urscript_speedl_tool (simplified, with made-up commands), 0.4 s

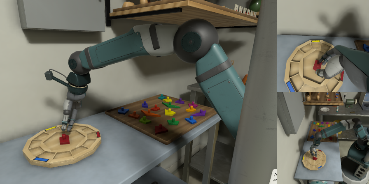R -253 299 576, -18 85 -50, -15 48 86, 24, tips 15 27 124, 24 66 125, 6 67 125. Base. Camera 367, 0 28 96, 100 -1 0

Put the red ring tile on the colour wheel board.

speedl(in_tool([0.003, -0.003, 0.002, -0.38, -0.65, -1.46]), a=5)
rq_move(190)
set_thumb([0.000, 0.000, 0.000])
set_index([0.000, 0.000, 0.000])
set_middle([0.000, 0.000, 0.000])
set_base([0.000, 0.000, 0.000])
